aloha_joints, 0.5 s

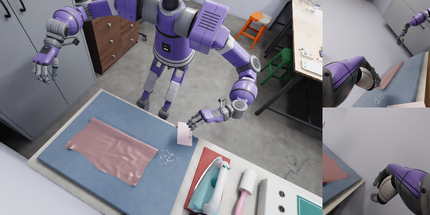R joints 30 68 -1 115 59 -41 14, 539 -330 993, 41 11 -91, 88 23 42, 22, tips 15 28 124, 21 65 125, 4 66 125, -12 66 122. L joints -15 53 30 114 137 -43 -84, 389 303 933, 47 -48 -74, -52 53 -67, 0, tips 14 -43 124, 21 -51 126, 4 -52 124, -13 -51 122. Torso joints 429. Camera 809 266 1563, -56 -16 -81, -44 89 13
[-0.265, 0.925, 0.523, 1.983, 2.385, -0.758, -1.471, 0.00, 0.014, -0.043, 0.124, 0.021, -0.051, 0.126, 0.004, -0.052, 0.124, -0.013, -0.051, 0.122, 0.523, 1.186, -0.019, 2.012, 1.023, -0.712, 0.243, 0.23, 0.015, 0.028, 0.124, 0.021, 0.065, 0.125, 0.004, 0.066, 0.125, -0.012, 0.066, 0.122, 0.429]

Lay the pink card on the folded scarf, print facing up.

[-0.273, 0.516, 0.573, 1.880, 2.488, -0.993, -1.800, 0.32, 0.015, -0.024, 0.125, 0.021, -0.069, 0.126, 0.004, -0.069, 0.126, -0.013, -0.070, 0.121, 0.524, 1.186, -0.020, 2.011, 1.023, -0.713, 0.243, 0.23, 0.015, 0.028, 0.124, 0.021, 0.065, 0.125, 0.004, 0.065, 0.125, -0.012, 0.065, 0.122, 0.429]
